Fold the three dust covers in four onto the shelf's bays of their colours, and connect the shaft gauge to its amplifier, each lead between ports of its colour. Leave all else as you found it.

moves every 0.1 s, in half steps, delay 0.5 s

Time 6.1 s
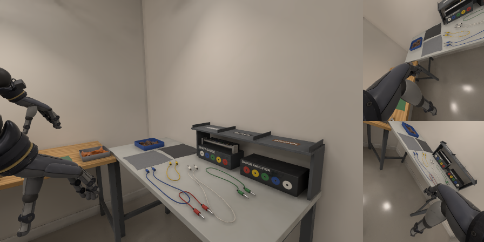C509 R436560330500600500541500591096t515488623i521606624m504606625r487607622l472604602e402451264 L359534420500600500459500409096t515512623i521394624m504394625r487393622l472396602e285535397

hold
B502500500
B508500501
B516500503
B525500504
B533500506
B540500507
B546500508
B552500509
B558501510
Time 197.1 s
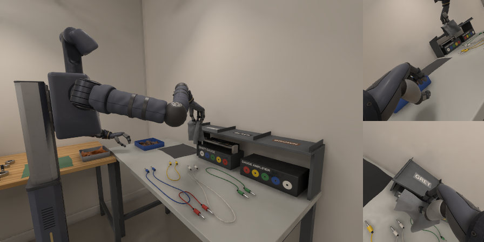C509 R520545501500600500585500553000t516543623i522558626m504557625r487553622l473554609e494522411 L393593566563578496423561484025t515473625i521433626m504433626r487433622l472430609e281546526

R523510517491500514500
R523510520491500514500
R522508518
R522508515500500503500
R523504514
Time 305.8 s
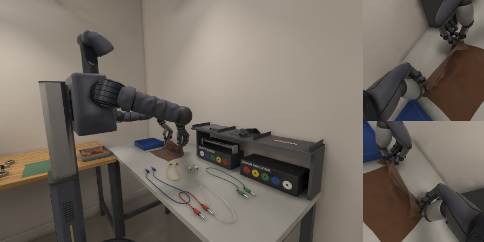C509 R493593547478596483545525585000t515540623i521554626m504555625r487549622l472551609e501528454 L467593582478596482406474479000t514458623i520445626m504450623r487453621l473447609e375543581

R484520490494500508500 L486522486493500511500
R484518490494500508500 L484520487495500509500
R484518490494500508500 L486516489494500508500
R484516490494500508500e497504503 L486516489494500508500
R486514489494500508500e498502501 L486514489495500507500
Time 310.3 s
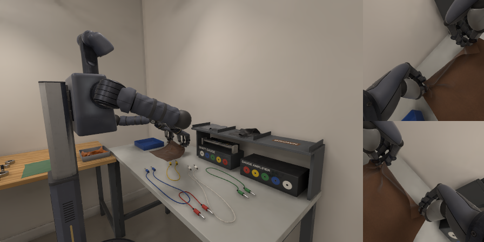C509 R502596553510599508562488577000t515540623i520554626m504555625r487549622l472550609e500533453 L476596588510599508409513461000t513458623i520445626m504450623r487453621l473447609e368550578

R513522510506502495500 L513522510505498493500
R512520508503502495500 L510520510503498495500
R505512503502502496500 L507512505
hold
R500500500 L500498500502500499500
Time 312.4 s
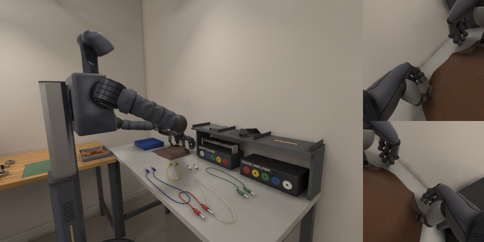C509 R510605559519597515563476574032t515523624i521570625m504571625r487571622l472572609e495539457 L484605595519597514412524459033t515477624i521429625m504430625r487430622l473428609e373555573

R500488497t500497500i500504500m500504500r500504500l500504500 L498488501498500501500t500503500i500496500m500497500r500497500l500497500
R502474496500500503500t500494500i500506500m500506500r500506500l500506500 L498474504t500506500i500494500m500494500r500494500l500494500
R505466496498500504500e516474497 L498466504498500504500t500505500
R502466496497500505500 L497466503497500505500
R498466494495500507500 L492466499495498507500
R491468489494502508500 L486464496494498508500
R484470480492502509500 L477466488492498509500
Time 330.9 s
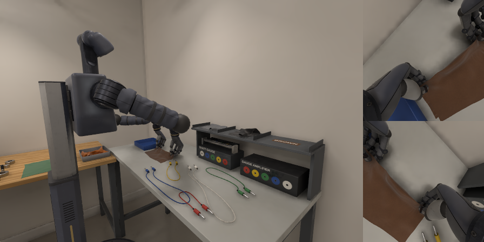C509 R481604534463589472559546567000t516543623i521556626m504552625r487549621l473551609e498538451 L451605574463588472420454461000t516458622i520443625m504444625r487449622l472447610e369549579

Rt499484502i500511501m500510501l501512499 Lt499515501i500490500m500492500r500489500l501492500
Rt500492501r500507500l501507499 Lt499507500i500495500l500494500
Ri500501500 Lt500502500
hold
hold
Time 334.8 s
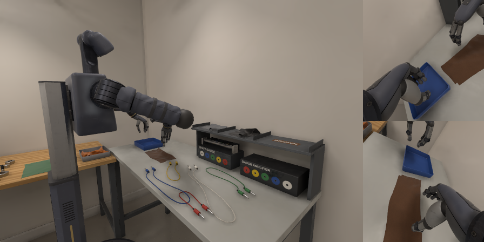C509 R465587543493600495476503597085t515497625i521596626m504597625r488597621l472598606e502532448 L418573585501600498409500458026t515474624i521432625m504433625r487432622l472430610e314511581

R482508507506478498500 L470498486505500491500
R485508504505482496500 L475496485504500492500
R490506500503490497500 L484498490
hold
L500500500500500500500
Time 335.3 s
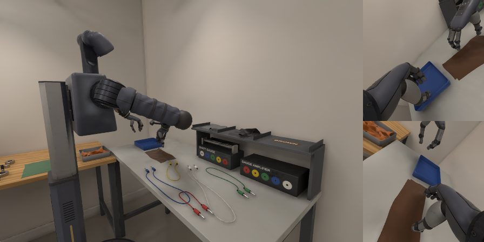C509 R459590545496600501452498588085t515497625i521596626m504597625r488597621l472598606e500534451 L408571583511599505410512458026t515474624i521432625m504433625r487432622l472430610e307492577

hold
L500500500
R500500500
R501506502
R500514503500498500500
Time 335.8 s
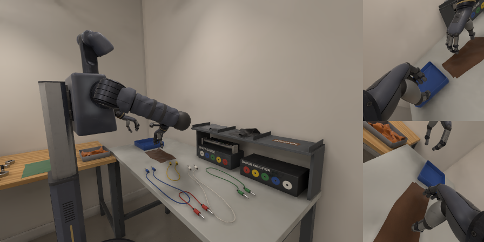C509 R456591546498600503443496582085t515497625i521596626m504597625r488597621l472598606e499535452 L404571580516599507411517458026t515474624i521432625m504433625r487432622l472430610e305487574

R500520503
R501524504
R504526502
R503526497
R502526499
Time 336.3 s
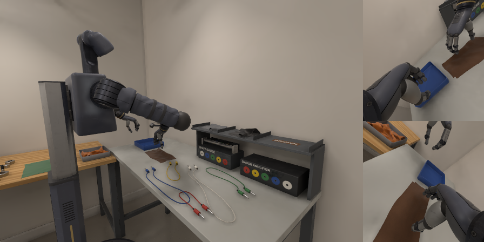C509 R456592547498600503442496582085t515497625i521596626m504597625r488597621l472598606e499535453 L404571580516599507411517458026t515474624i521432625m504433625r487432622l472430610e305487574

R500528500
R500528500
R500526500499500498500e495504504
R500524500
R500520500
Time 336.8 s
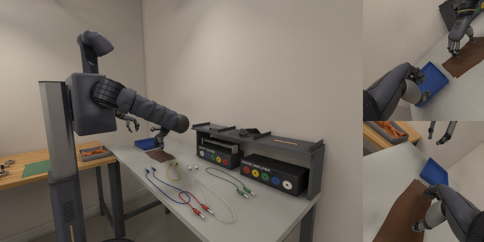C509 R457599547498600503442496582085t515497625i521596626m504597625r488597621l472598606e497539453 L404571581516599507411517458026t515474624i521432625m504433625r487432622l472430610e305487574

R500518500
R500514500
hold
R500504500i500501500r500498500l500498501
Rt500507501i500498500m500498500r500495500l500496502
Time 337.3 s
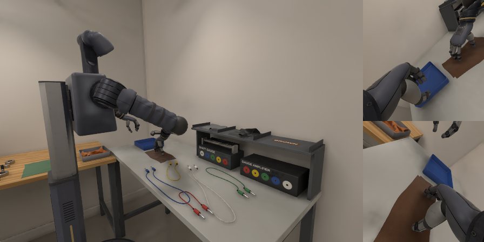C509 R457606547499600502442497582085t515497625i521596626m504597625r488597621l472598606e495541454 L404571581516599507411517458026t515474624i521432625m504433625r487432622l472430610e305487574

R500502500t500513502i500494501m500496500
Rt501517502i500493501m500496500
Rt501512501m500497500r500498500l501499501
Rt500493498i500505499m500503500r500505500l500504498
Rt500494498i500501499m500495500r500494500l500495501
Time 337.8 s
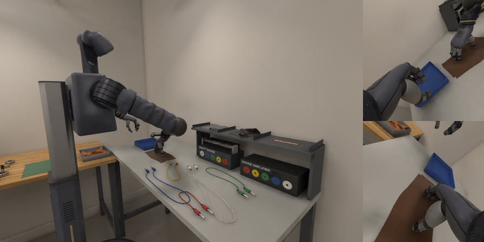C509 R457608547499600502442497582085t515496625i521596626m504596625r488595621l472596607e495542454 L404571580516599507411517458026t515474624i521432625m504433625r487432622l472430610e305487574

Rt500504499i500494499m500488500r500488500l500490502
Rt500510500l500489502
Rt500511500i500491500m500489500l500493501
Rt501511500i500490500m500495500r500495500l500495500
Rt501500500i500500499m500499500
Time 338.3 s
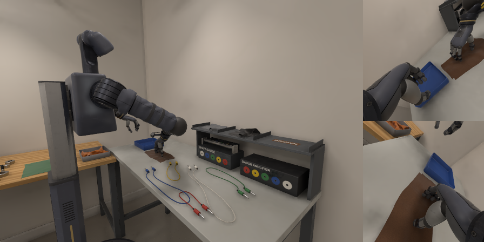C509 R457608547499600502442498581075t515504625i521593626m504594626r488594621l472595607e495542454 L404571580516599507411517458026t515474624i521432625m504433625r487432622l472430610e305487574

Rt501506499i500498499m500497499r500494500l500495500
Rt501510499i500496499m500495499r500495500l500495500
Ri500494500
Rt501509500i500495500m500495500r500496500l500496500
Rt500507499i500495500m500495500r500495500l500496500
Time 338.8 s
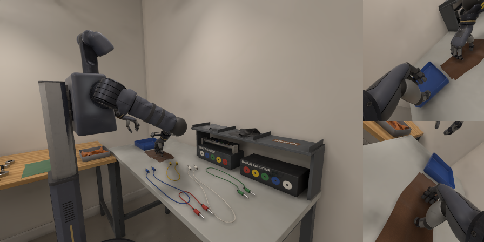C509 R457608547499600502442498582052t515511625i521580626m504578626r488579621l472580609e495542454 L404571580516599507411517458026t515474624i521432625m504433625r487432622l472430610e305487574

Rt500504500r500495500l500495500
Rt500501500m500496500r500495500l500495500
Rr500496500l500496500
Ri500499500
Rt500496501i500503501m500504501r499503501l500503501
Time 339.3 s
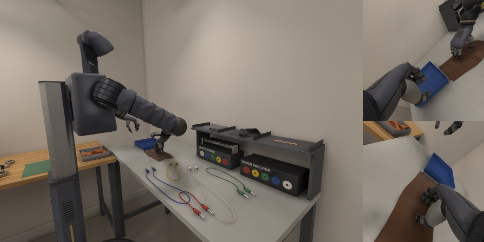C509 R457608547499600502442497581035t516522624i521574625m504571625r488571622l472573609e495542454 L404571580516599507411517458026t515474624i521432625m504433625r487432622l472430610e305487574

Rt500485502i500514502m500517502r499515502l500516501
Rt500475501i500523501m500521502r500523502l499526498
Rt500475500i500521499m500523500r501526499l499523496
Rt500479498m500516499l501513495
Rt500486497i500505499m500511498r500510498l501506497
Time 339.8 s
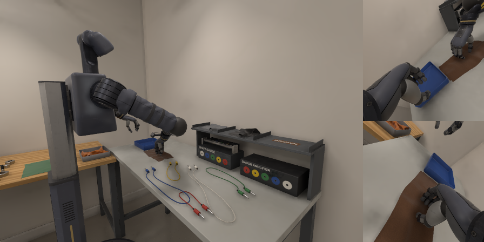C509 R457608547499600502442497582032t515523624i521572625m504568625r488567622l472569610e495542454 L404571580516599507411517458026t515474624i521432625m504433625r487432622l472430610e305487574

Rt500490498m500505499
Rt500495499m500501500
Rt500499500
Rm500499500
Rt500509503i500497501r500494500l500496502
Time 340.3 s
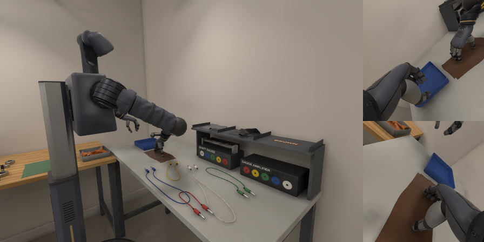C509 R457608547499600502442497581090t515493624i521598625m504598626r488597622l472597606e495542454 L404571581516599507411517458026t515474624i521432625m504433625r487432622l472430610e305487574

Rt500515503i500494501m500497500
Rt500520503i500492501m500496500
Rt501521502i500492501m500496500
Rt501513501m500497500r500499500l501498501
Rt501490498i500508499m500504500r500506500l500504498
Rt500485497
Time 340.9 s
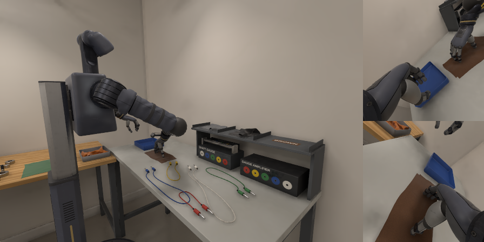C509 R457608547499600502442497582088t515493625i521595626m504598625r488594622l472596607e495542454 L404571580516599507411517458026t515474624i521432625m504433625r487432622l472430610e305487574

R498508501t500483497
R498506501500500500500t500489498m500501500
R500506500497500500500
Rt501497499
R500506497t501500500
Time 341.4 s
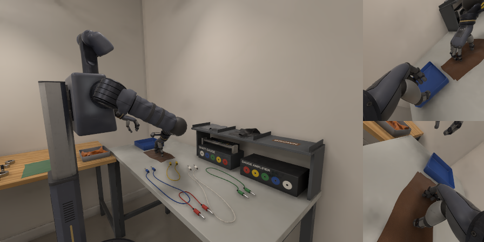C509 R457608547499600502442498582082t515499625i521596626m504597626r488598622l472596607e495542454 L404571581516599507411517458026t515474624i521432625m504433625r487432622l472430610e305487574

R500506497499500498500t500504501
Rt500506501
Rt500506501
Rt500506501
hold
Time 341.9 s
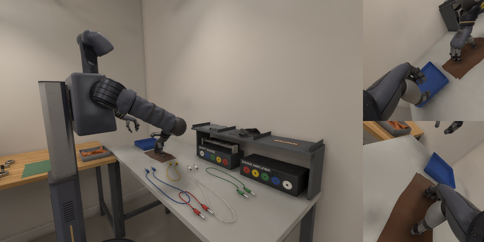C509 R457608548499600502442498582094t515489623i521598626m504598625r488599622l473596607e494542455 L404571580516599507411517458026t515474624i521432625m504433625r487432622l472430610e305487574

Rt500504501m501500500
hold
Rt500509500i500494500m500493500r500493500l500495502
Rt500513500i500489500m500487500r500488500
Rt500512500i500489500r500488500l500494502
Rt501504501i500499500m500499501r500495500l500499500
Rt501513500i500495500m500498500r500496500l500497500
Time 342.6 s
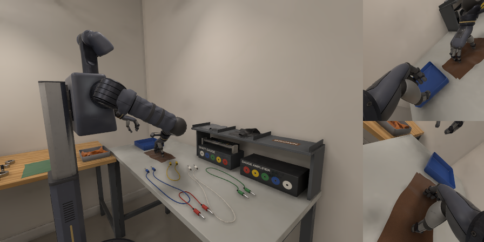C509 R457608547500600501442499582088t515495624i521598626m504599625r488599622l473596607e494542455 L404571580516599507411517458026t515474624i521432625m504433625r487432622l472430610e305487574

Rt501521499i500491500m500495500r500497500l499499499
Rt501523498i500489500l499500499
R500508500t502520497i500490499m500492499r500495500l499499498
Rt501512498i500490499m500491499r500491500l499495498
Rt500503500i500492499m500492500r500490500l499492498
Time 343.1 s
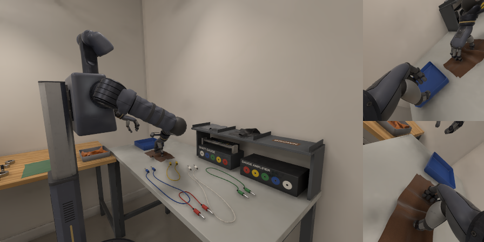C509 R457608547500600501442499582068t515505625i521588626m504589625r488586622l474585610e494541455 L404571580516599507411517458026t515474624i521432625m504433625r487432622l472430610e305487574

Rt499498501m500495501r500492500l499493499
Rt499496501m500496500r500494500l500495500
Rt500496501m500497500r500495500l500496500
Rt500496501
Rt500495502i500500501m500499501r500498500l500498500
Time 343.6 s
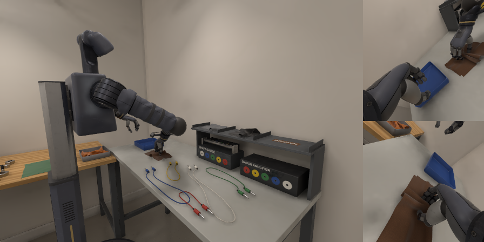C509 R457608548500600501442499582030t516530622i521574625m504577624r488576622l473577609e494542455 L404571581516599507411517458026t515474624i521432625m504433625r487432622l472430610e305487574

hold
Rt500501500i500497500m500498500r500498500l500498500
R502504496t500506499i500495499m500496499r500498500l500498500
Ri500495499r500498500l500498500
R502504499t500505499i500496500m500497500r500498500l500498500
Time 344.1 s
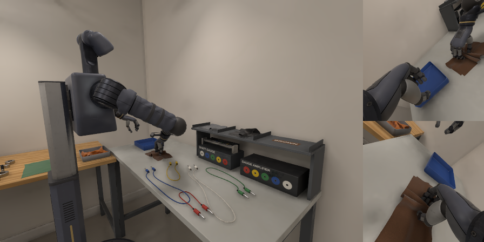C509 R457608548500600501442499582029t516528623i521571625m504573625r488569622l472571609e494542455 L404571581516599507411517458026t515474624i521432625m504433625r487432622l472430610e305487574

Rt500504499i500497500m500498500r500498500l500498500
Ri500497500m500498500r500498500l500498500
Rt500503500m500498500r500498500l500498500
Ri500498500m500498500r500498500
Rt500502500i500498500m500498500r500498500l500498500
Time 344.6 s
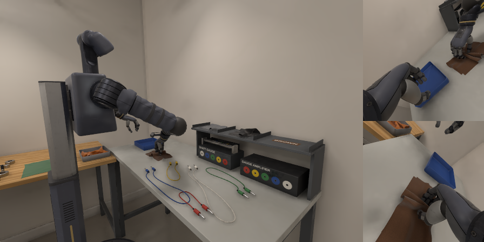C509 R457608547500600501442499582020t515532623i521567624m504569624r488566622l472568609e494542455 L404571580516599507411517458026t515474624i521432625m504433625r487432622l472430610e305487574

Rt500504499i500496499m500497500r500498500l500498500
Rt501510497i500493498m500495499r500498500l501498500
Rt501510496i500493498r500498500l501498500
Rt501508497m500497499r500498500l500498500
Ri500495499m500498500l500498500
hold
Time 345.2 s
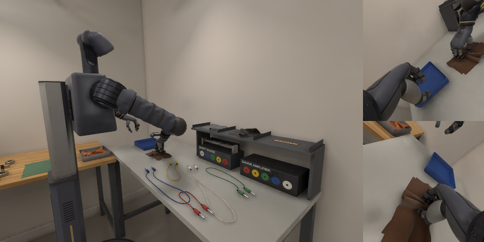C509 R457608548500600501442499582013t516536622i521564625m504565624r488563622l472565609e494542455 L404571580516599507411517458026t515474624i521432625m504433625r487432622l472430610e305487574

Rt501506499m500498500r500499500l500499500
Ri499494499m500498500r500498500l500499500
Rt501506498l500498500
R500498500t501507497i500493498m500497499r500497500l500498500
R500494500t501508497i500493498l500498500
R501488502m500497499
R500484500
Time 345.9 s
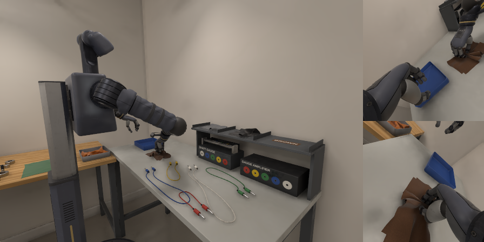C509 R457608547500600501442499582001t516543621i521559624m504560624r488559622l472561609e494542455 L404571580516599507411517458026t515474624i521432625m504433625r487432622l472430610e305487574

R498482501m500497499r500499500l500499500
R498480501t501508497
R498482501i500493497
R500484500m500497499
R502486499
R502486499i499492498
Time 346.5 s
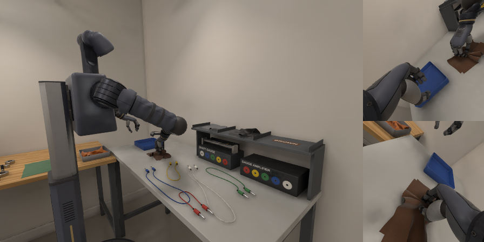C509 R457606547500600501442499582000t516544621i521558624m504559624r488556622l472558609e495540455 L404571581516599507411517458026t515474624i521432625m504433625r487432622l472430610e305487574

R500488500
R500490500r500499500
Rt501509497m500496499l500499500
hold
Ri500492497r500499500
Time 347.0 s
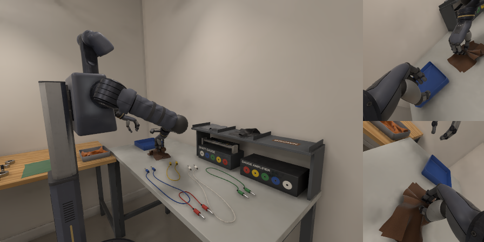C509 R457601547500600501442499582000t516544621i521559624m504559624r488556622l472558609e496539455 L404571581516599507411517458026t515474624i521432625m504433625r487432622l472430610e305487574

Rt501510496i500491497l500499500
R500496500m501496499
R502488499
R502480499r500499500
R500476497
R499472498
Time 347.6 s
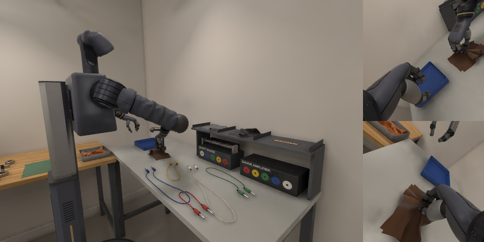C509 R457600547500600501442499582000t516543622i521558625m503558625r488555622l472556609e497538455 L404571581516599507411517458026t515474624i521432625m504433625r487432622l472430610e305487574

R502470499e510480502
R500468497
R500468497
R500466497t501511496
R500466497500504500500
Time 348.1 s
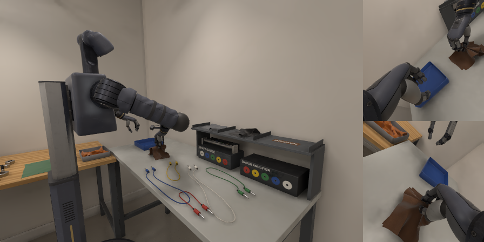C509 R457595547500600501442499582000t516543622i521558625m504558625r488554622l472556609e498536454 L404571581516599507411517458026t515474624i521432625m504433625r487432622l472430610e305487574

R499466496497506500500m500495498l500499500
R499466493497508500500i499490497
R499466493500508500500r500499499
R499466493500508500500
R498466494500508500500r500499500
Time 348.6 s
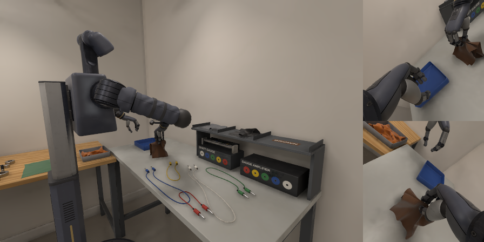C509 R457586547500600501443499582000t516543622i521558625m504558625r488554622l472556609e500531454 L404571581516599507411517458026t515474624i521432625m504433625r487432622l472430610e305487574

R498470494500508500500t501512495m500495498
R499472493500508500500
R499474493500508500500i500490496
R498480494500506500500l500499500
R496488495
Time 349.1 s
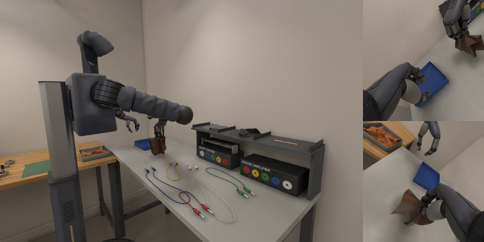C509 R457577545500600500449500586000t516543622i521558626m504558625r488553621l472555609e502527452 L404571581516599507411517458026t515474624i521432625m504433625r487432622l472430610e305487574

R499496498
hold
hold
hold
hold
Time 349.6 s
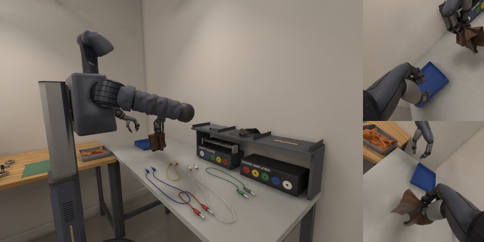C509 R456571543500600500454500589000t516543622i521558625m504558625r488553622l472554609e504524451 L404571580516599507411517458026t515474624i521432625m504433625r487432622l472430610e305487574

hold
hold
hold
hold
R508490494500508500500
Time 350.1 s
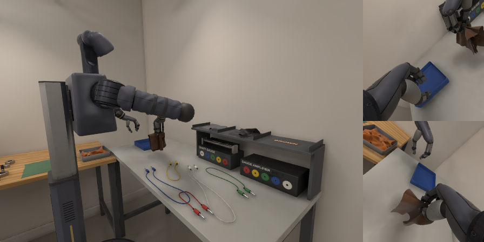C509 R456571543500600500454500589000t516543622i521558625m504558625r488553622l472554609e504524451 L404571581516599507411517458026t515474624i521432625m504433625r487432622l472430610e305487574

R516480487500516500500
R520472484500520500500e512480480
R522472482500520500500e512480477
R522472480500522500500e511484476
R524474478500524500500e511486473
R525474480500524500500
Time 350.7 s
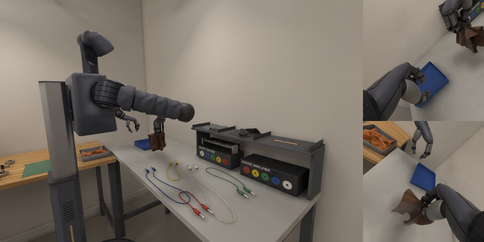C509 R457570543500600500458500591000t516543622i521558625m504558625r488553622l472554609e505523449 L404571581516599507411517458026t515474624i521432625m504433625r487432622l472430610e305487574

R526472479500526500500
R527470476500528500500
R527470473500528500500
R528470472500526500500
R531472472500528500500
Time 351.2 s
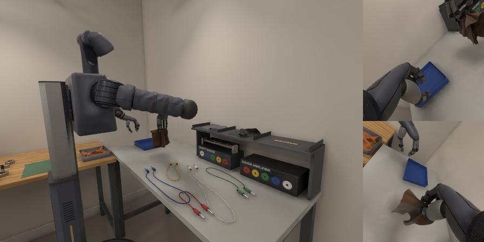C509 R463562537500600501477500597000t516543622i521558625m504558625r488553622l472554609e508519443 L404571581516599507411517458026t515474624i521432625m504433625r487432622l472430610e305487574

R531476472498528501500
R531480472498528501500
R533480471499528498500
R533480468499530498500
R532482466500528500500
